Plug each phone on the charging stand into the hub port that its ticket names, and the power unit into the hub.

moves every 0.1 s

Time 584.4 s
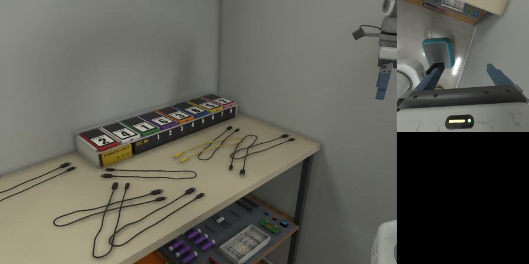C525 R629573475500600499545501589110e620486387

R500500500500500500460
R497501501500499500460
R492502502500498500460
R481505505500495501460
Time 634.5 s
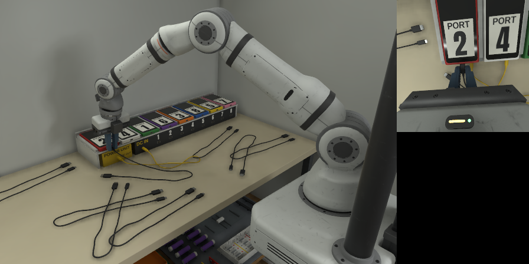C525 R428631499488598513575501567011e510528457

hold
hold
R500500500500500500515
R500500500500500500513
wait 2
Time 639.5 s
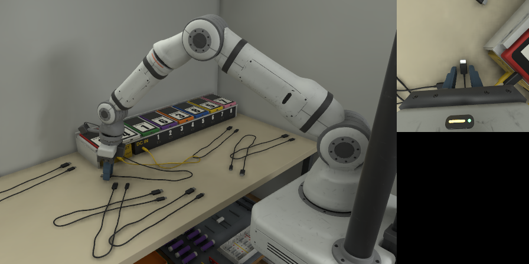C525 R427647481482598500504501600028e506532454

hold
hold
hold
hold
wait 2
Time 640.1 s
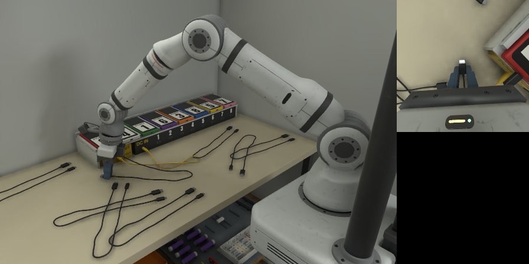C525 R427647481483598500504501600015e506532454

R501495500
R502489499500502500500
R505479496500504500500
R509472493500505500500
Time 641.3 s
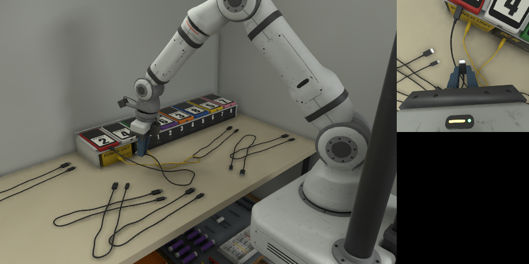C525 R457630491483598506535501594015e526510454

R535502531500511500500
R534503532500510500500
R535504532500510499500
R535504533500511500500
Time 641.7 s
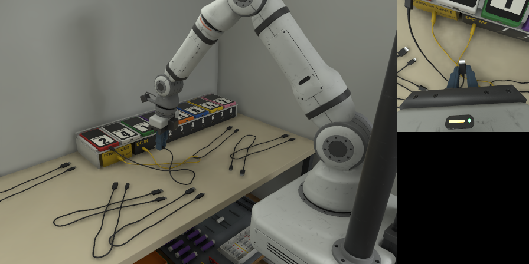C525 R471632504484598508548501588015e532508460

R535505533500511500500
R532506534501511500500
R525509537501511499500
R517512540500511499500
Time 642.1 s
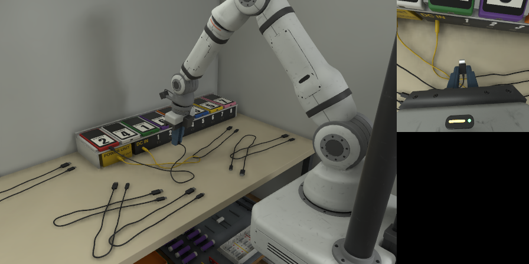C525 R482634518486598510561501579015e537508467

R509514543500511500500
R503515543500511500500
R494514538501509500500
R487512531501508500500
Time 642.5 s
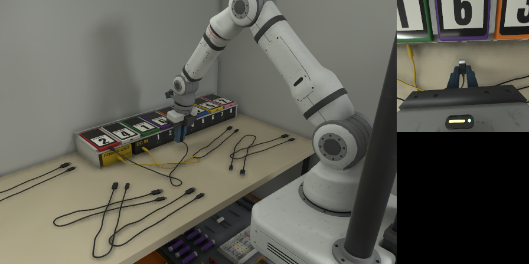C525 R483640532487598512571501571015e535516477

R486508521501505500500
R490505513500503500500
R495502505
R498500502500501501500
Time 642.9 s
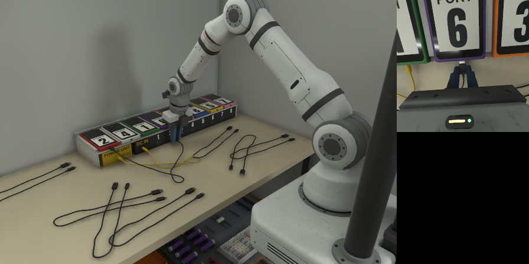C525 R479642539488598512574501567015e532521481

hold
hold
hold
R499502501500500499500
R499503502
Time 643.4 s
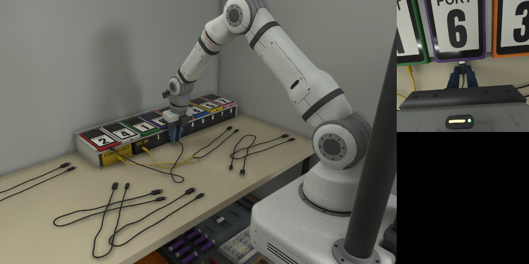C525 R479642539488598513575501566015e532522481

hold
hold
hold
hold
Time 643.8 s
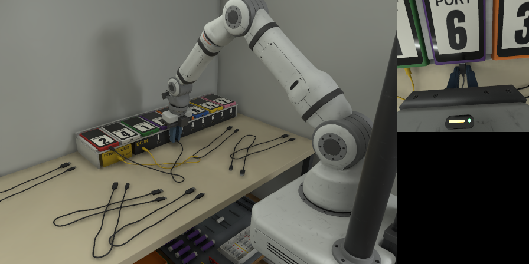C525 R478643539488598513575500567015e532522481

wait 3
R500500501
R499500501
R499500502
R499500502
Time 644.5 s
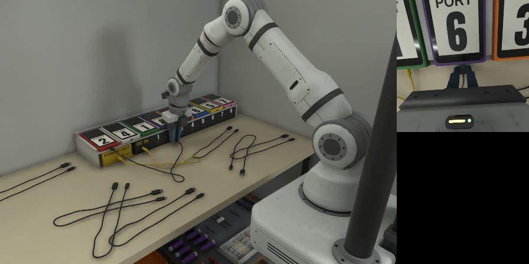C525 R478643540488598513575500567015e532523482

R499500502
R498501502
R498501502
hold
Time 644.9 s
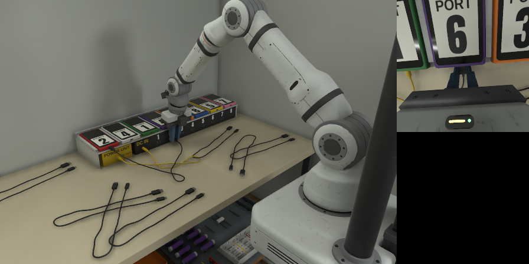C525 R478643540488598513575500566015e531523482

R498501502
hold
R497501503
hold
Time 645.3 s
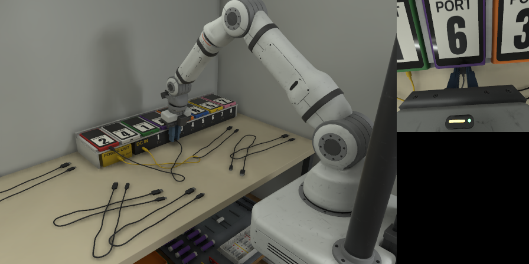C525 R477643541488599512575500567015e531524482

R497501504
hold
R497501504
R496501505
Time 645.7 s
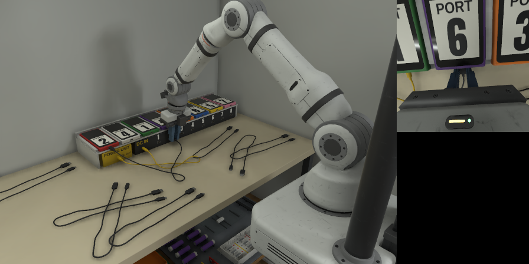C525 R477643541489599512575500567015e531524482

hold
R496500505
R497500504
hold
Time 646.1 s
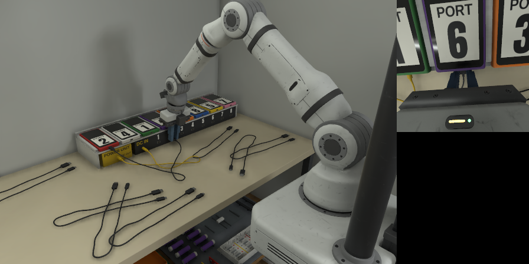C525 R477643542489599512575500567015e531525483

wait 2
R499500502
R499500501
R500500500
R501500499
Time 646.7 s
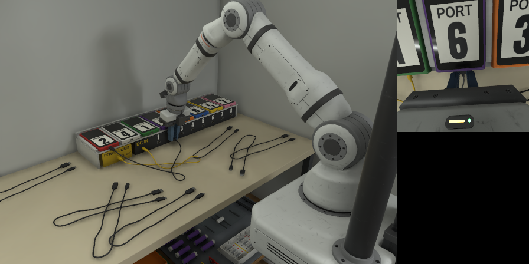C525 R476643542488599512575500567015e531524483

hold
hold
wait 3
R501500499500500500514
R501500499500500500513
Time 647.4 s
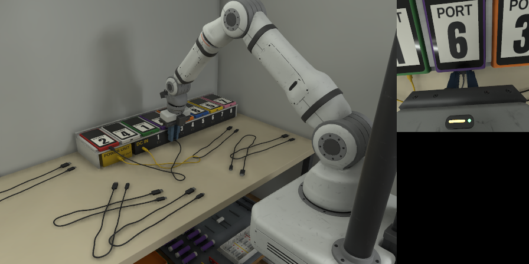C525 R476643542488598513575500567016e531524482

hold
hold
hold
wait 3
R501495500
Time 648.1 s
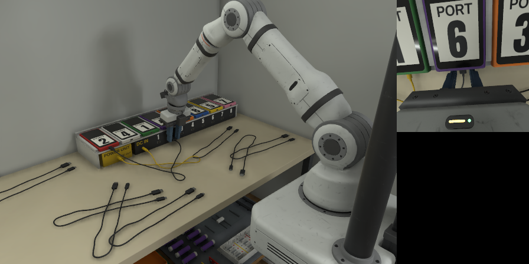C525 R477643542488598513575500567028e531524482

R502490499500501500500
R509483499500504500500
R517481499499508500500
R527485502499513500500
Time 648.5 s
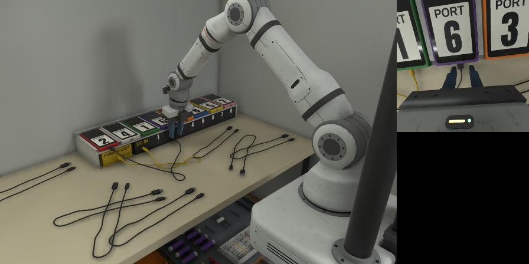C525 R479639541488598513577500564028e534520480

R534492505500517500500
R538496506500518500500
R539497505500519500500
R539497504500519500500
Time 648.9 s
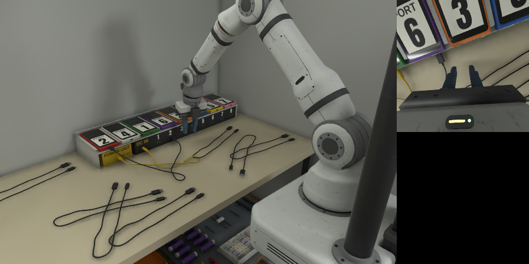C525 R492635543491598515589501545028e541514480

R538497504500519499500
R537497504500519499500
R537499503500519500500
R537499503500519500500
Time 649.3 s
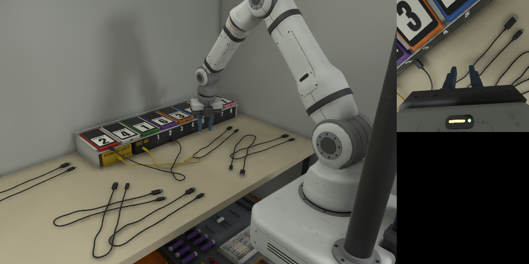C525 R507634545496599517598501520028e548511480

R537499503500519500500
R537500504500519499500
R537500505500519499500
R536499504500519500500
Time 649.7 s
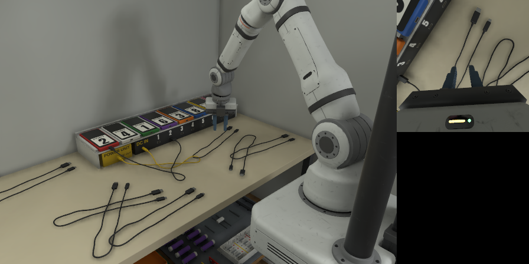C525 R524634546501598517600501490028e554508481

R536498503500519500500
R536498503500519500500
R537499505500519499500
R537500505500519500500
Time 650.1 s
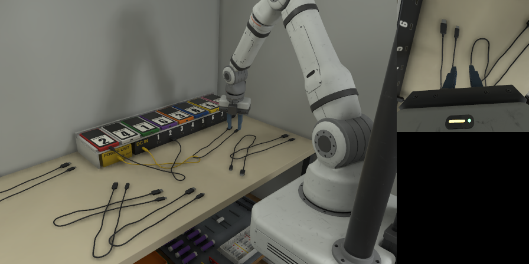C525 R539634548505599516593501464028e560507482

R537500504500519500500
R536499503500519500500
R536499503500519499500
R535498503500519499500
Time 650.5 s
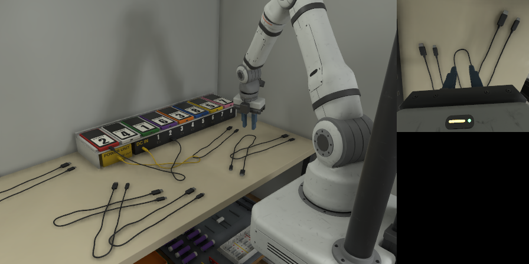C525 R552634549509599515583501444028e566506483

R536498504500519500500
R540499506500518500500
R546502508500516500500
R550505510500513499500
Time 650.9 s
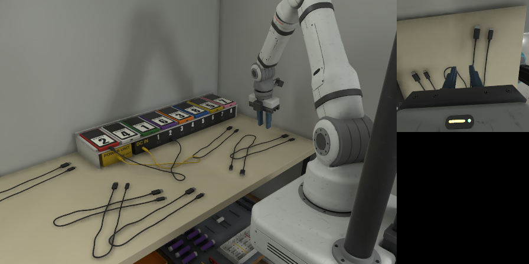C525 R569634551512599512564501423028e573506485

R550508511500511499500
R545512511500509500500
R537515510500507500500
R522516505
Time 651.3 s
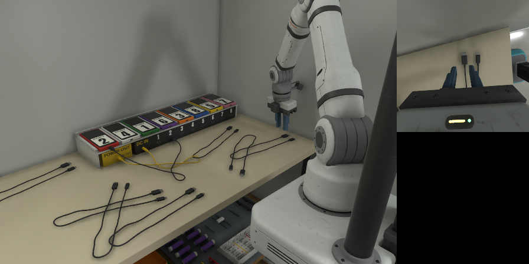C525 R586637555513599510554501416028e582509490

R508513501
R500508499
hold
hold
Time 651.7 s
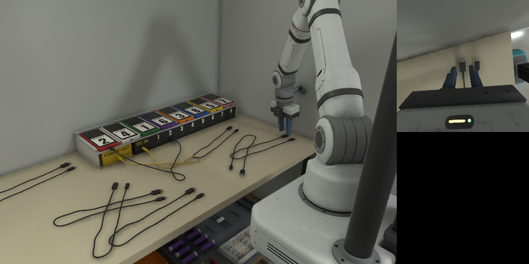C525 R590642556514599509552501415028e583512493

hold
hold
R499501500
R499503500
R499505499
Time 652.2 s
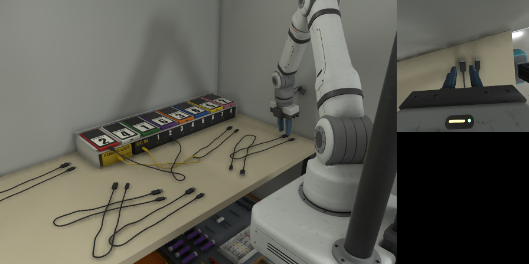C525 R589643556514599509552501415028e583512493

R500506499
R500506499
R500506500
R500506501
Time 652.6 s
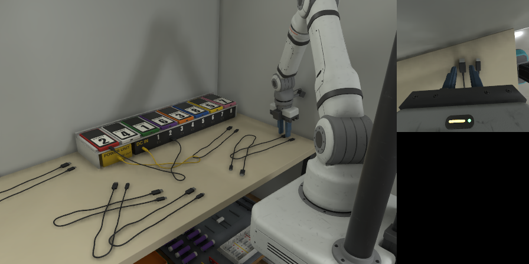C525 R589645555514599509552500415028e583513494

R500506501
R500505500
R500503500
R500502500
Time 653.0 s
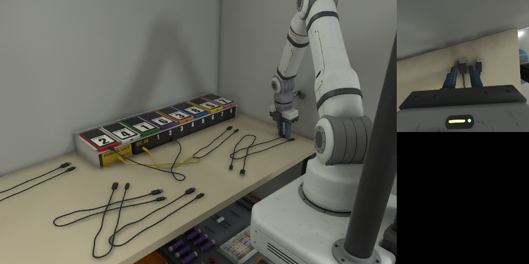C525 R589647556514599509552501415028e583514495

hold
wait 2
R500500499500501500472
hold
hold
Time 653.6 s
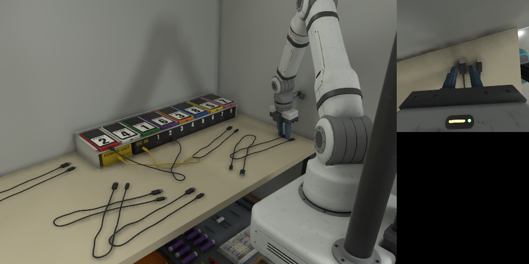C525 R589647556514599509552501414027e582514496

hold
hold
hold
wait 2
R497496499500498500500
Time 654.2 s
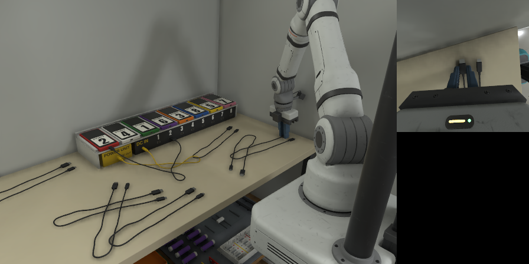C525 R589647556514599509552501414015e582514496

R494492498500496500500
R488485497500491500500
R483481497500487500500
R480482500500484500500
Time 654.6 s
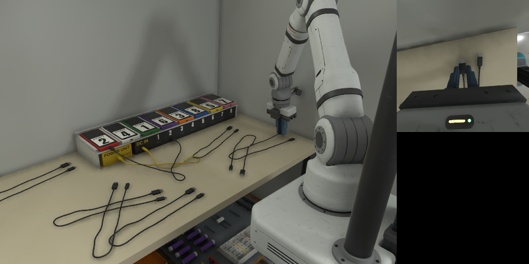C525 R585642555513599511561501421015e581511492

R480487506500482500500
R481493511500480500500
R481496514500480500500
R481498514500480500500
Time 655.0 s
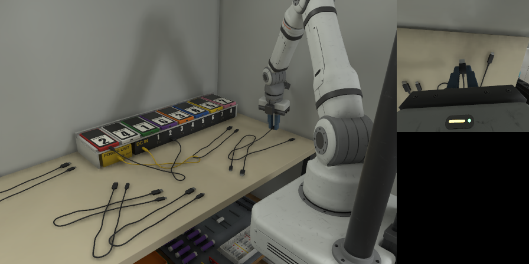C525 R578639557511598514577500437015e577510490

R482499514500480500500
R482499514500480501500
R483499514500480501500
R484499515500481500500
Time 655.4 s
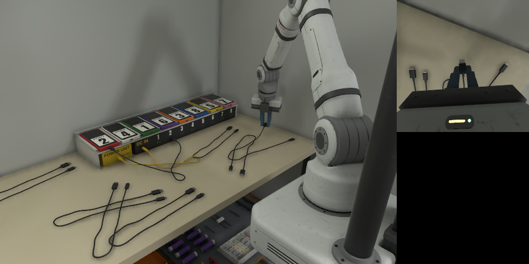C525 R570638563506599516592501460015e575512492

R485500515500481500500
R485500515500480500500
R486500515501480500500
R487501515501480500500
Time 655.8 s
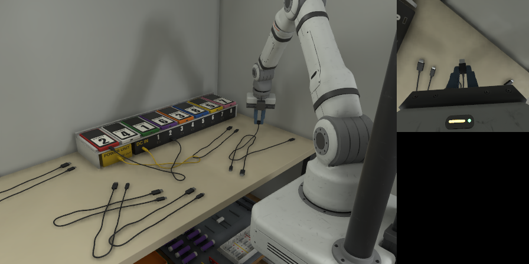C525 R564638570501599517599500490015e573515495

R488503515500480500500
R489503516500480500500
R489502517500480501500
R489502517500480501500
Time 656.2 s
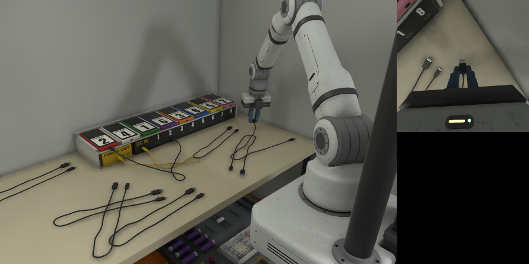C525 R559639576496599517598501518015e572519498

R489502518500480500500
R488503518500480500500
R487503519501481500500
R486504520501481500500
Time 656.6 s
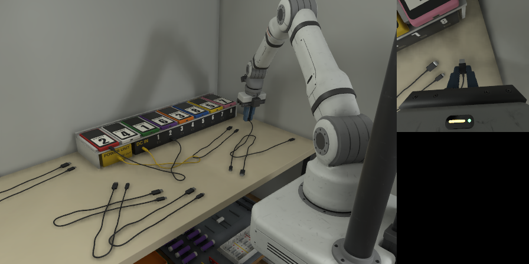C525 R554640584492599515590501544015e571524503

R483505522500481500500
R480506524500483500500
R479507525500487500500
R483505520501492500500
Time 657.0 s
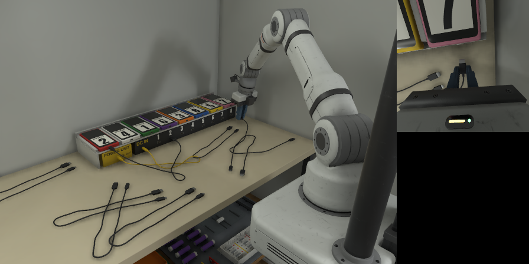C525 R548642592489599513578501562015e568534509

R489503514501496500500
hold
R499500502
hold
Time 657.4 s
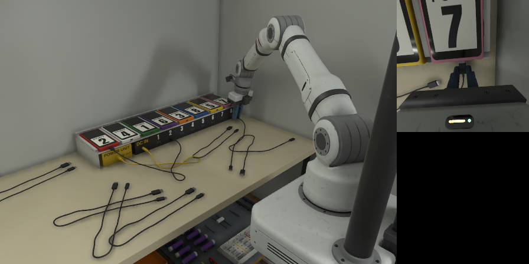C525 R544644597488598513575500566015e567538511

hold
R500499501499499501500
R500498503
R500498503
hold
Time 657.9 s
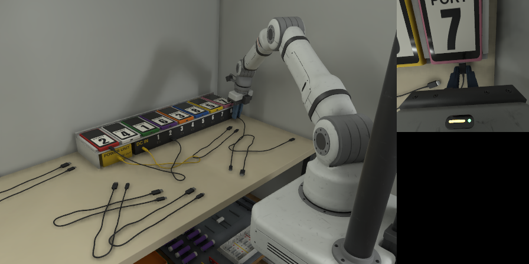C525 R544643597487599512574501567015e567539511

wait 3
R499499500
hold
R499499500
R499499501
